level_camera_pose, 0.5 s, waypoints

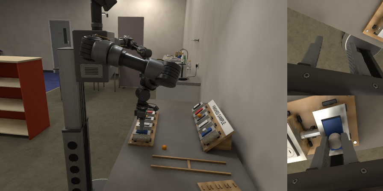R 3 519 1058, 0 100 0, -13 0 -99, 23. L 15 414 1675, 0 100 0, 5 0 -100, 45. Base. Camera 619, 1 29 96, 100 -2 0
R501630514500600500487500401023 L504603669500600500505500400045 B500500500

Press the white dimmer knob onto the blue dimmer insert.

R501631515501600499487500401011 B500500499
